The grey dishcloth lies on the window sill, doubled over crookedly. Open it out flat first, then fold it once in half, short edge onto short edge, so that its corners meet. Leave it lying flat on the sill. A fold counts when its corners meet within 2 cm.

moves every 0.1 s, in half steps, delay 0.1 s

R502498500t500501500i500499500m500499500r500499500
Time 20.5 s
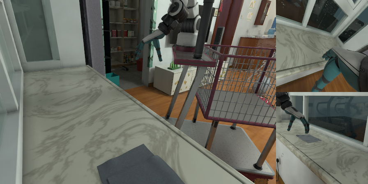C524 R515539437500600500402500518096t515488623i521606624m504606625r487607622e552411491

R498508469498492500500t500512501i500488501m500488500r500488500
R491524422498478500500t500511501i500487501
R486534386496470501500i500492501m500488500r500489500
R485538376496468499500t500506500i500496500m500495500
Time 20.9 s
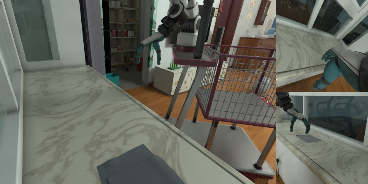C524 R513543423500600499400500506080t515499624i521593626m504594625r487595622e548417484

R486538378494468500500t500506501i500497500m500499500r500496500
R484538378494466500500t501521500i500488500m500496500r500498500
R486538378494466501500t500507500i500498500m500498500
R483538376494466501500t501516499i500493500m500493499
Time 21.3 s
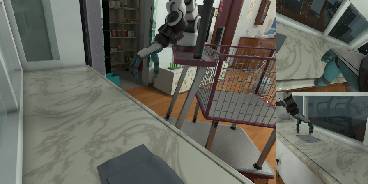C524 R510552397502600496402501482059t516514625i521585626m504590625r488591622e543431472

R485536376492468500500t499489500i500505500m500501500
R483536376492468500500
R484536378492466500500e472592455
R483538376492466502500m500501500e473602457
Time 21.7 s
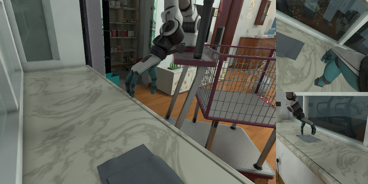C524 R507561371504600493409501459071t515504625i521590626m504591625r488591622e537448462

R484536378492466502500
R485536376494466500500
R485534384494470500500
R488530394492472502500
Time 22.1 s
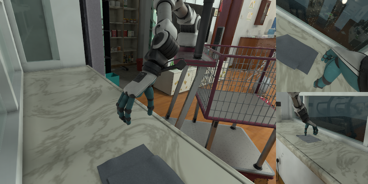C524 R503569346506599492421500439072t514503625i521590626m504591625r488591622e534474453

R489524408492476502500
R491514449494486501500
hold
R500494498
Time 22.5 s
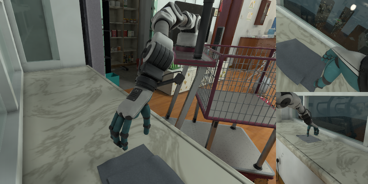C524 R501573333506599490429497430072t514503625i521590626m504591625r488591622e537492448

hold
R502504500
R502528501500500500500
R502550501
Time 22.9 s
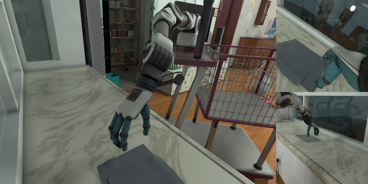C524 R501575333506599489429497430072t514503625i521590626m504591625r488591622e538494448

R502554501
R504544501500500500500
R502532501
R502522501
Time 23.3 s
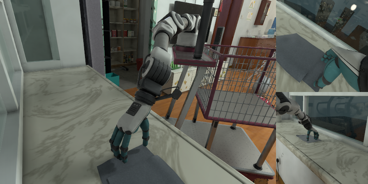C524 R502586333507599490429497430072t514503625i521590626m504591625r488591622e540503447

R500512502
hold
Rt501501500m500499500r500495500
R502498501500500500500t501510500i500495500m500497500
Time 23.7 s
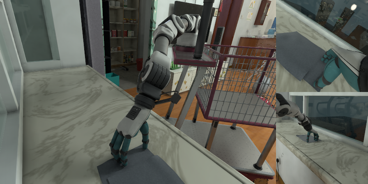C524 R501587333507599490429497430073t515503625i521590626m504591625r488590622e541504447

Rt501518500i500491500m500494500r500495500
Rt501520499i500489500m500493500r500497500
Rt500511499m500493500r500495500
Rt500505499i500494499m500492500r500490500
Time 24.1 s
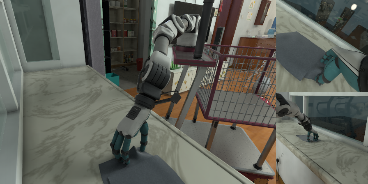C524 R501587333507599490429498430046t516521624i521579626m504584625r488585622e541504447

Ri500495499m500491499r500489500
Rm500493500r500491500
Rt499499500m500495500r500494500
Rr500496500
